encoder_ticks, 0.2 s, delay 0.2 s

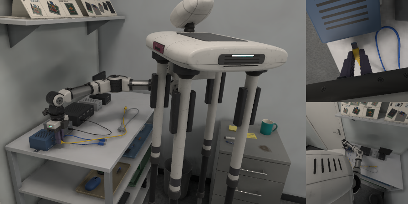R joints -60 87 -89 66 87 -91 69, 203 639 47, 1 -1 -100, 84 -54 1, 13. Torso joints 606. Base. Camera -950 537 686, 89 -29 -36, -30 -95 4
1360,3041,1041,2801,3034,1013,2833,13,606,0,0,2048

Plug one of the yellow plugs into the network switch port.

1348,3041,1042,2767,3028,1016,2810,0,606,0,0,2048
